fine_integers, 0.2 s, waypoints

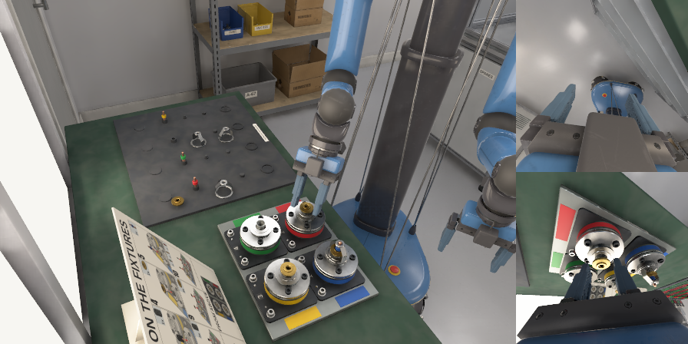R 562 -103 88, 47 1 -88, -3 100 0, 42. L 477 240 46, 0 0 -100, 0 -100 0, 94. Base. Camera 1133 81 704, -66 -36 -66, -49 87 2
56190,-10303,8826,-354,26515,74,4153,47663,24034,4624,-31415,-1,12,9400,0,0,0

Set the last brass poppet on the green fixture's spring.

56209,-10301,9293,-352,26516,77,4153,47668,24045,4628,-31416,-1,5,9400,1,-1,0
